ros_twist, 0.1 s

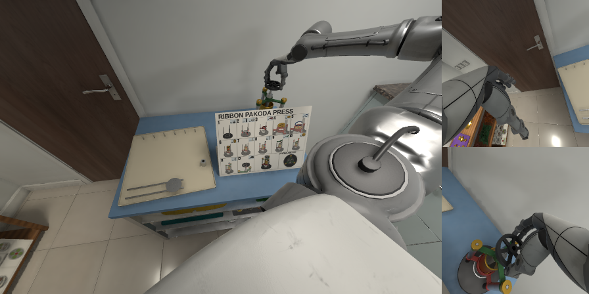R 540 -655 286, 0 0 -100, 99 -11 0, 72, tips 11 4 134, 26 92 135, 7 92 135, -11 47 60. L 583 312 465, 0 0 -100, -100 0 0, 104, tips 9 10 133, 25 -112 135, 7 -113 135, -11 -113 131. Base. Head -35 50. Camera 117 -46 642, 52 -36 -77, -57 -82 0

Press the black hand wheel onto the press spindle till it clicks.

right_twist: {linear: {x: 0.000, y: 0.000, z: 0.000}, angular: {x: 0.00, y: 0.00, z: 0.00}}
right_gripper: {position: 0.057}
right_thumb: {thumb_x: 0.000, thumb_y: 0.000, thumb_z: 0.000}
right_index: {index_x: 0.000, index_y: 0.000, index_z: 0.000}
right_middle: {middle_x: 0.000, middle_y: 0.000, middle_z: 0.000}
right_ring: {ring_x: 0.000, ring_y: 0.000, ring_z: 0.000}
left_twist: {linear: {x: 0.000, y: 0.003, z: -0.001}, angular: {x: 0.00, y: 0.00, z: 0.00}}
left_gripper: {position: 0.104}
left_thumb: {thumb_x: 0.000, thumb_y: 0.000, thumb_z: 0.000}
left_index: {index_x: 0.000, index_y: 0.000, index_z: 0.000}
left_middle: {middle_x: 0.000, middle_y: 0.000, middle_z: 0.000}
left_ring: {ring_x: 0.000, ring_y: 0.000, ring_z: 0.000}
cmd_vel: {linear: {x: 0.000, y: 0.000}, angular: {z: 0.00}}
head: {pan: 0.00, tilt: 0.00}
